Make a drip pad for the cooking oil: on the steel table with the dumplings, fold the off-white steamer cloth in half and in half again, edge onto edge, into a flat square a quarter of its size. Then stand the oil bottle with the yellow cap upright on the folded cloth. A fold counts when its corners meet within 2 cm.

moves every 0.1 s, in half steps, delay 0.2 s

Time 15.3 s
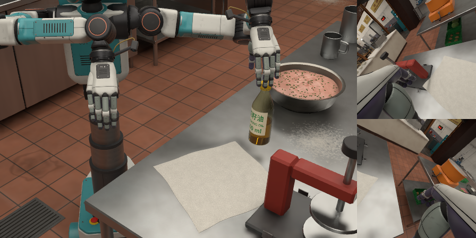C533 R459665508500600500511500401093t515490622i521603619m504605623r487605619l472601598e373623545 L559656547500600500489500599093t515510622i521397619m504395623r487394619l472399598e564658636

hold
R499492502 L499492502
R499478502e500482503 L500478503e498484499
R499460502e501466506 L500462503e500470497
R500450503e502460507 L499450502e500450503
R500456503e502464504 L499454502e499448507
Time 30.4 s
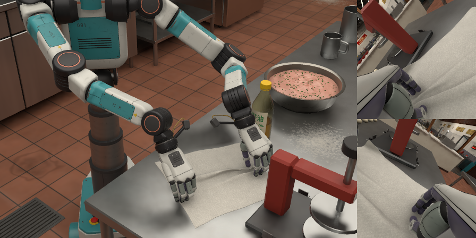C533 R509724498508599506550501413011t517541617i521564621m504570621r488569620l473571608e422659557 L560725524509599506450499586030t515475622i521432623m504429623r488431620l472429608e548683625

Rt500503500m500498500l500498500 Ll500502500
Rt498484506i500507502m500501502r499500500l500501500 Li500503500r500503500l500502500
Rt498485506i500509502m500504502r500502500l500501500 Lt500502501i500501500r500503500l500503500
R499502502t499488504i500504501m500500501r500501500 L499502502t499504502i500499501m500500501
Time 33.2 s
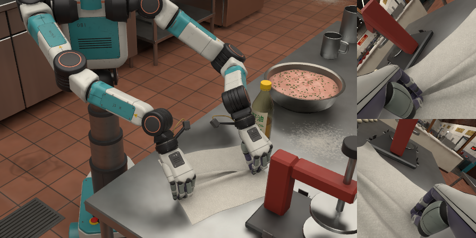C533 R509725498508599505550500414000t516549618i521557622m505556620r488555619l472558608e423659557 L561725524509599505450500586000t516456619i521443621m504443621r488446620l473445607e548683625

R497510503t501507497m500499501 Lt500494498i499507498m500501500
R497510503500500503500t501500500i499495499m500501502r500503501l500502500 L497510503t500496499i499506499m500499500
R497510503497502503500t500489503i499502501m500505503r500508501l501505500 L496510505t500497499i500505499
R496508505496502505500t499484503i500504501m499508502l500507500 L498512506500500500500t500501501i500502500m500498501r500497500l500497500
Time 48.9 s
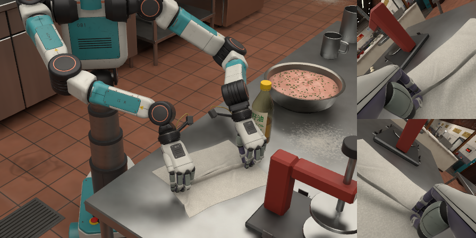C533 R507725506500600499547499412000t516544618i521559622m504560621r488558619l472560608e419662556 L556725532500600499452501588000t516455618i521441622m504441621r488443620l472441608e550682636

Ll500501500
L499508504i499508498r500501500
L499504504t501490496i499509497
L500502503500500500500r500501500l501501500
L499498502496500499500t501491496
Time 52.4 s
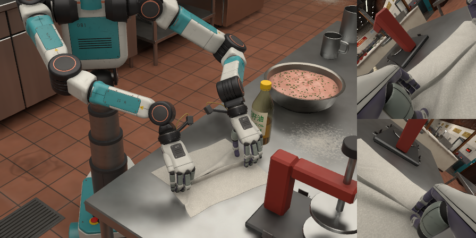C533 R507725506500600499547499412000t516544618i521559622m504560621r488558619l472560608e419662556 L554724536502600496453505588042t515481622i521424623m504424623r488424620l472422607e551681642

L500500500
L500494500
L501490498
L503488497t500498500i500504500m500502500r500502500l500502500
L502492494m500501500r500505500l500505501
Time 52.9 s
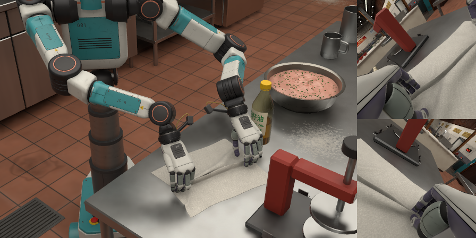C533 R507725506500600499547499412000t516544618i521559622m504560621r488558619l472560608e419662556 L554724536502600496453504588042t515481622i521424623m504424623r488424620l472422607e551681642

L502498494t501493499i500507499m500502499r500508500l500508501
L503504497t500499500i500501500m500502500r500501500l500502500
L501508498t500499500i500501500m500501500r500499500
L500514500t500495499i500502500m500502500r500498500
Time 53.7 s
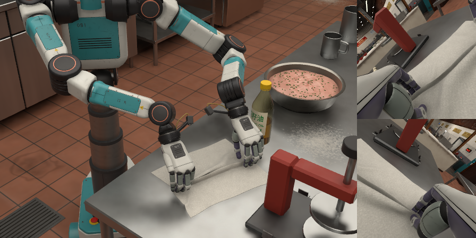C533 R507725506500600499547499412000t516544618i521559622m504560621r488558619l472560608e419662556 L554725535502600496453505588030t515474621i521430623m504428623r488428620l472426607e550682641

hold
Lt500504502
L500510500
Lt500502501i500501500m500501500r500501500l499500500
Lt500498500i500503500r500504500l499503500
L500512500t501493499i500505500m500502500r500506500l500505500
L501510498t501488497i500508499m500503499r500506500
L503510497t501489497m500504499l500504500
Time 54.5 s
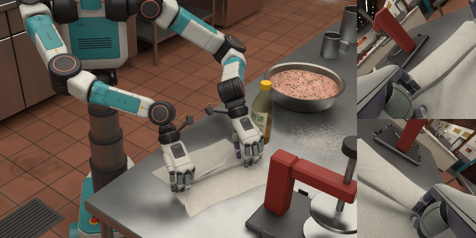C533 R507725506500600499547499412000t516544618i521559622m504560621r488558619l472560608e419662556 L554724535502600496453505588030t515475621i521430623m504429623r488429620l472428607e550682641

Lt501488497i499508498m500505499r500503500l500503500
L501508498r500503500l500503500
L501508498m500503500l500503500
L501508498t500498500i500503500m500502500r500503500l500503500
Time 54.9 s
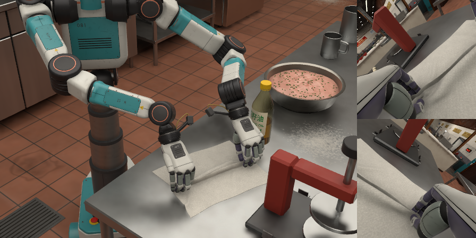C533 R507725506500600499547499412000t516544618i521559622m504560621r488558619l472560608e419662556 L555725534502600496453505588012t516462618i521438622m504433622r488435620l472433607e550682640

L501510498t500501500i500501500
L501510498i500501500m500501500r500503500l500502500
L501510498t500500501m500501501l500502500
L501512498t500499500
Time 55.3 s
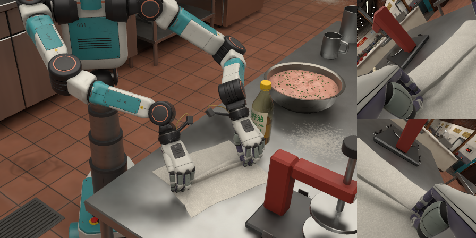C533 R507725506500600499547499412000t516544618i521559622m504560621r488558619l472560608e419662556 L555725534502600495453505588003t516458618i520442621m504437621r488438620l472437607e550682640

L501512498t500494499i500502500m500501501
L501512498t500494498i500504500m500501501r500501500l500501500
L501512498t501493497i500504499m500501500r500502500
L501512498t501492497i500505498m500502500l500502500
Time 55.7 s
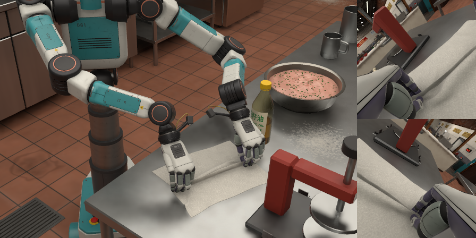C533 R507725506500600499547499412000t516544618i521559622m504560621r488558619l472560608e419662556 L555725533503600495453506588002t516458618i520443621m504440621r488440620l472439607e550682639

L503512497t501491497i500507498m500502500r500503500l500503500
hold
L501510498i500507498
Lt501491497i500508498m500502501r500502500l500502500
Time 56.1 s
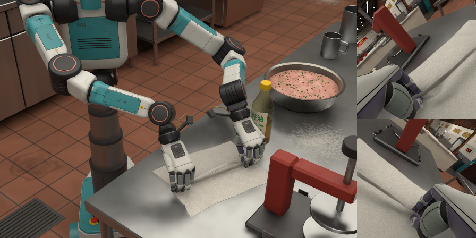C533 R507725506500600499547499412000t516544618i521559622m504560621r488558619l472560608e419662556 L556725532502600495453505588000t516457618i521443621m504442620r488443620l472441607e550683639

L500512500t500490496m500502500
Lm500502500
Lt500489496i499509497m500503500r500502500l501502500
hold
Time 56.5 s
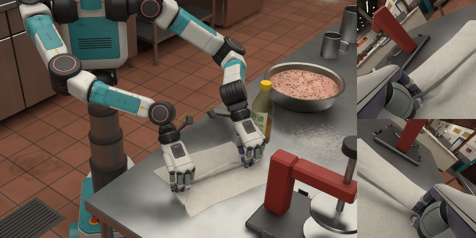C533 R507725506500600499547499412000t516544618i521559622m504560621r488558619l472560608e419662556 L556725532503600495453505588000t517457619i521443622m504443621r488445620l472443608e550683638

hold
L500512503
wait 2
L500504503
L499494504
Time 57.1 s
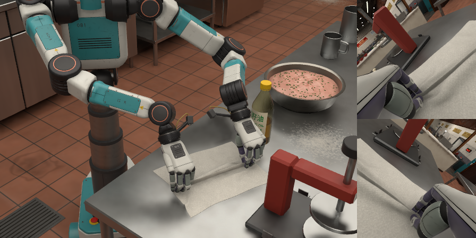C533 R507725506500600499547499412000t516544618i521559622m504560621r488558619l472560608e419662556 L556725532503600495453506588000t516456619i520442622m504444622r488447620l473445607e550683638

L499490502
L500488500
L499492502t500495497i500506498m500500499r500497500l500497500
L498496506t499504501i501500500m500497500r500493500l500495500
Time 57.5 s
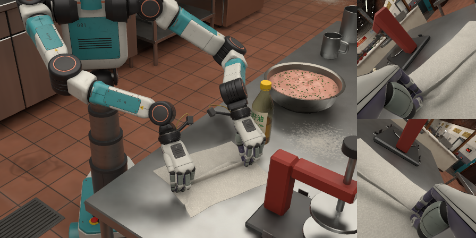C533 R507725506500600499547499412000t516544618i521559622m504560621r488558619l472560608e419662556 L556724532502600496453505588000t516456619i520442622m504443622r488447620l473445607e550682638

L498500506t499511503i501496501m500494501l499492501
L499500504t499512503i500494501r500493500l500494500
L499502502i500495501r500495500l500495500
L500506500t500503500i500498500l500496500
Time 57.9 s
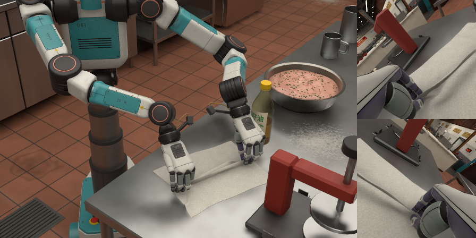C533 R507725506500600500547499412000t516544618i521559622m504560621r488558619l472560608e419662556 L555723533502600496453505588008t515462621i521440622m504439623r488441620l472439608e551681639

L500514500l500498500
L500518500
L500512500
Li500498501m500501500r500501500l500501500
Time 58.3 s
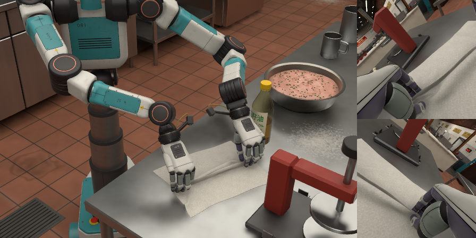C533 R507725506500600500547499412000t516544618i521559622m504560621r488558619l472560608e419662556 L555725533502600496453505588015t515467621i521437622m504437623r488437620l472435608e550682640

Lt501496499i499500500m500502499r500505500l500504500
Lt501492498i499503499m500503499
Lt501492498i500504499l500503500
hold
L499506502t500499500l500501500
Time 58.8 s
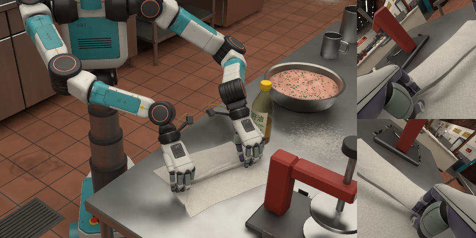C533 R507725506500600499547499412000t516544618i521559622m504560621r488558619l472560608e419662556 L555725533502600496453505588010t516463620i521437622m504439622r488440620l472438608e550682639

Lr500501500l500501500
Lt499503502i500499501
Lt499504502i500498501m500499501l500501500
L499508502t499504502r500501500l500501500
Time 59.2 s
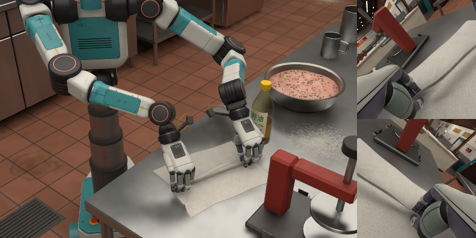C533 R507725506500600499547499412000t516544618i521559622m504560621r488558619l472560608e419662556 L555725533502600495453505588004t516459619i521440622m504441622r488442620l472440608e550682640

Lm500500501r500502500l500502500
L502510501
Lt500505502m500499501r500499500l501500500
L501510498t499505502i500502500m500498501r500496500l500496500
L503510497t499506502l500496500
